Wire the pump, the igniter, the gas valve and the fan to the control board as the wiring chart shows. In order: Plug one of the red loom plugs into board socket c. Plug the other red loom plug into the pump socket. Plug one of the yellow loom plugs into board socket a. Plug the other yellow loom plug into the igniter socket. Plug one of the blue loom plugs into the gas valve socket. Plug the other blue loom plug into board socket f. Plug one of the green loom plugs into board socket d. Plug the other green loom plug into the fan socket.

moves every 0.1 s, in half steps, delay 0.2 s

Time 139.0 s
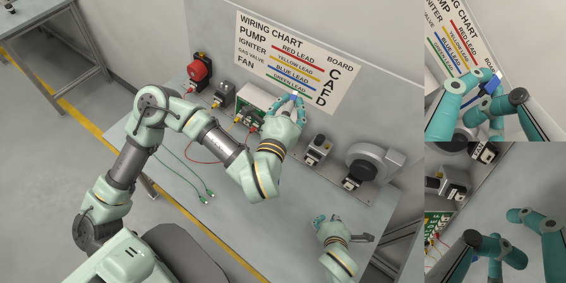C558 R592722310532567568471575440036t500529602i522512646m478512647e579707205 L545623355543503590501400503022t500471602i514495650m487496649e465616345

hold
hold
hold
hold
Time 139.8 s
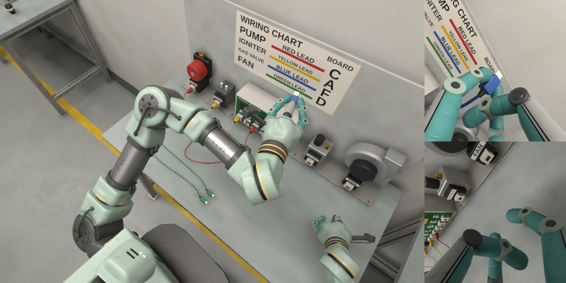C558 R593722310532567567471575440036t500529602i522512646m478512647e579707204 L545623354543503590501400503022t500471602i514495650m487496649e465616345

hold
hold
hold
hold
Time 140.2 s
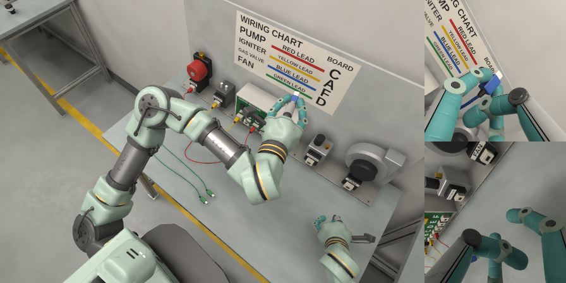C558 R593722310532567567471575440036t500529602i522512646m478512647e579707204 L545623355543503590501400503022t500472603i514495650m487496649e465616345

hold
hold
hold
hold
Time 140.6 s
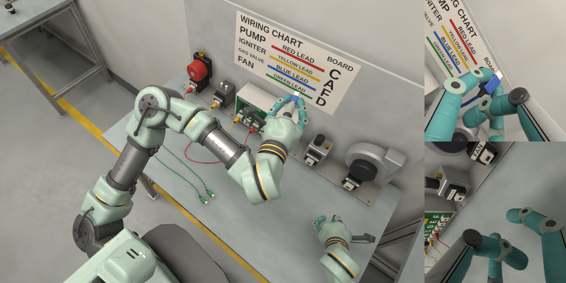C558 R593722310532567567471575440036t500529602i522512646m478512647e579707204 L545623355543503590501400503022t500471602i514495650m487496649e465616345

hold
hold
hold
hold
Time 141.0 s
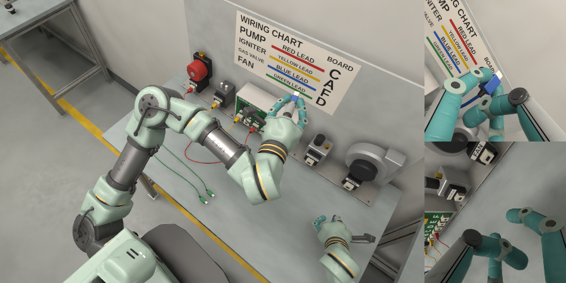C558 R593722310532567567471575440036t500529602i522512646m478512647e579707204 L545623355543503590501400503022t500472603i514495650m487496649e465616345

hold
hold
hold
hold
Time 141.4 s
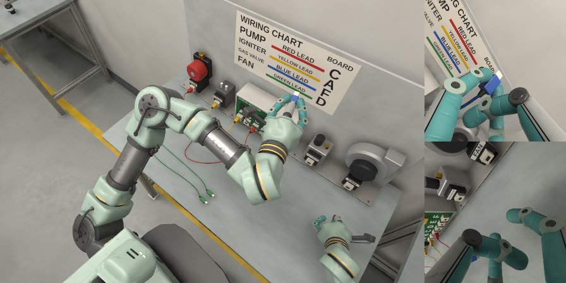C558 R593722310532567567471575440036t500529602i522512646m478512647e579707204 L545623355543503590501400503022t500471602i514495650m487496649e465616345

hold
hold
hold
hold
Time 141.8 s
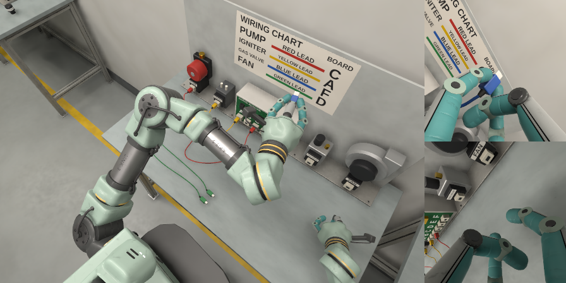C558 R593722310532567567471575440036t500529602i522512646m478512647e579707204 L545623355543503590501400503022t500472603i514495650m487496649e465616345

hold
hold
hold
hold
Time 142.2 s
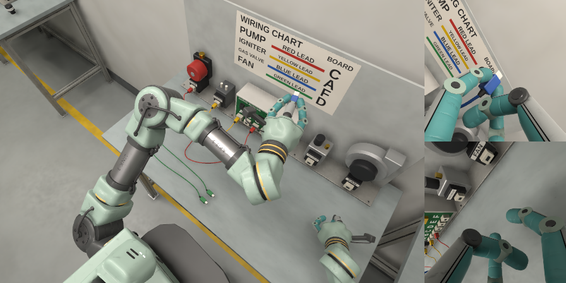C558 R593722310532567567471575440036t500529602i522512646m478512647e579707204 L545623355543503590501400503022t500471602i514495650m487496649e465616345

hold
hold
hold
hold
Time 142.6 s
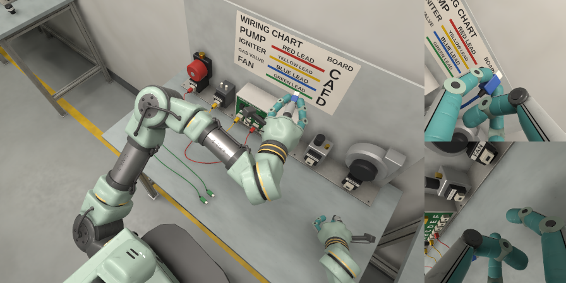C558 R593722310532567567471575440036t500529602i522512646m478512647e579707204 L545623355543503590501400503022t500472603i514495650m487496649e465616345

hold
hold
hold
hold
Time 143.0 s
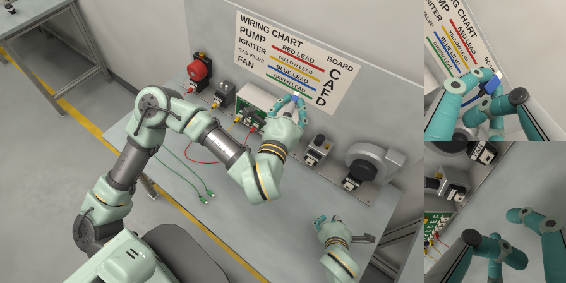C558 R593722310532567567471575440036t500529602i522512646m478512647e579707204 L545623355543503590501400503022t500471602i514495650m487496649e465616345

hold
hold
hold
hold
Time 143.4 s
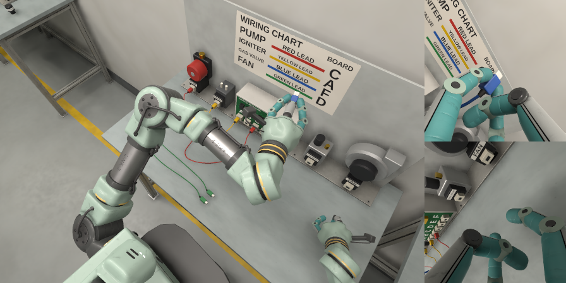C558 R593722310532567567471575440036t500529602i522512646m478512647e579707204 L545623355543503590501400503022t500472603i514495650m487496649e465616345

hold
hold
hold
hold
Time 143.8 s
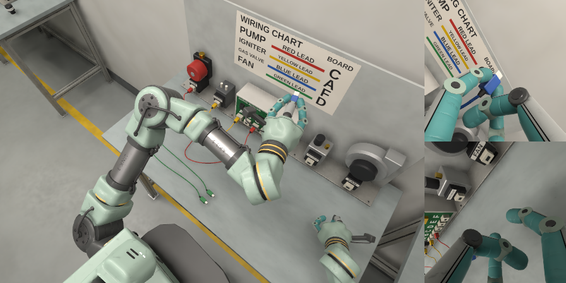C558 R593722310532567567471575440036t500529602i522512646m478512647e579707204 L545623355543503590501400503022t500471602i514495650m487496649e465616345

hold
hold
hold
hold
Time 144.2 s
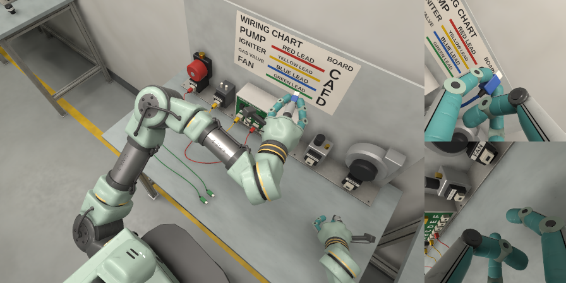C558 R593722310532567567471575440036t500529602i522512646m478512647e579707204 L545623355543503590501400503022t500472603i514495650m487496649e465616345

hold
hold
hold
hold
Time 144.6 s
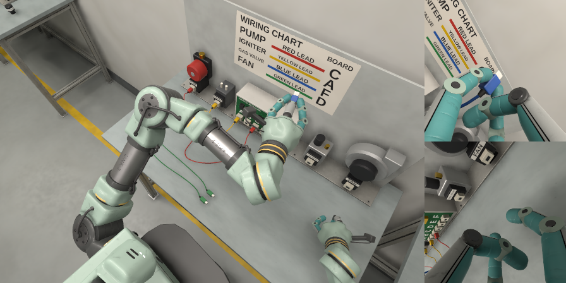C558 R593722310532567567471575440036t500529602i522512646m478512647e579707204 L545623355543503590501400503022t500471602i514495650m487496649e465616345

hold
hold
hold
hold
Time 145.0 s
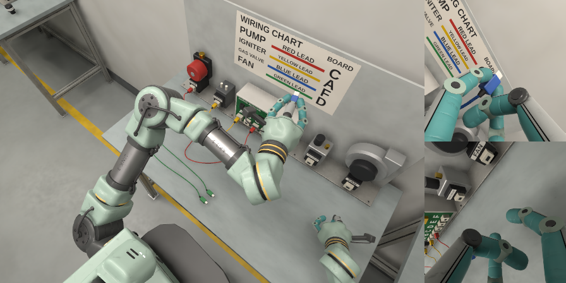C558 R593722310532567567471575440036t500529602i522512646m478512647e579707204 L545623355543503590501400503022t500472603i514495650m487496649e465616345

hold
hold
hold
hold
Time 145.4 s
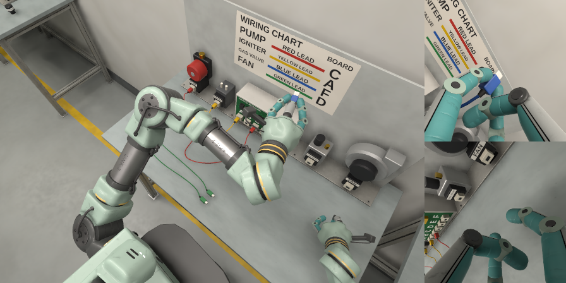C558 R593722310532567567471575440036t500529602i522512646m478512647e579707204 L545623355543503590501400503022t500471602i514495650m487496649e465616345

hold
hold
hold
hold
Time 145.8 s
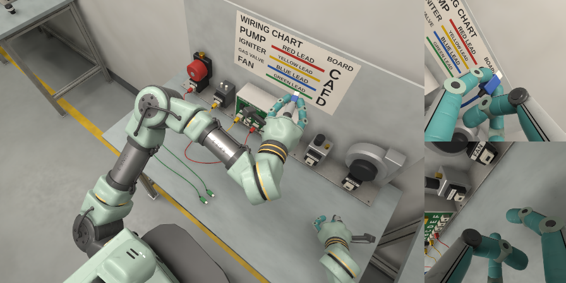C558 R593722310532567567471575440036t500529602i522512646m478512647e579707204 L545623355543503590501400503022t500472603i514495650m487496649e465616345

hold
hold
hold
hold
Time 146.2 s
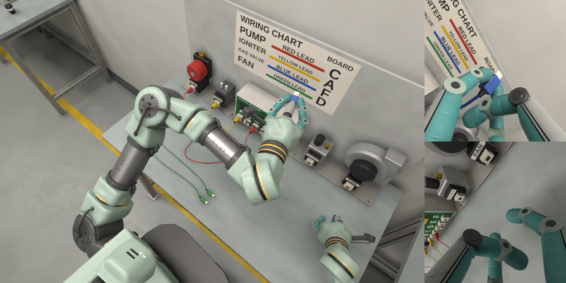C558 R593722310532567567471575440036t500529602i522512646m478512647e579707204 L545623355543503590501400503022t500471602i514495650m487496649e465616345

hold
hold
hold
hold
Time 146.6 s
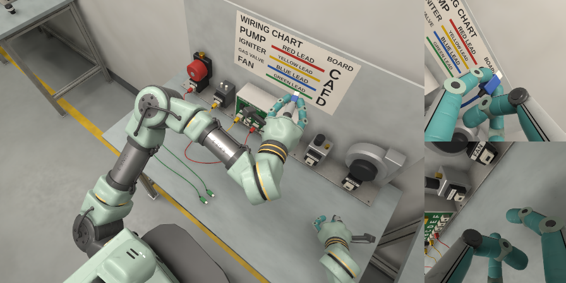C558 R593722310532567567471575440036t500529602i522512646m478512647e579707204 L545623355543503590501400503022t500472603i514495650m487496649e465616345

hold
hold
hold
hold
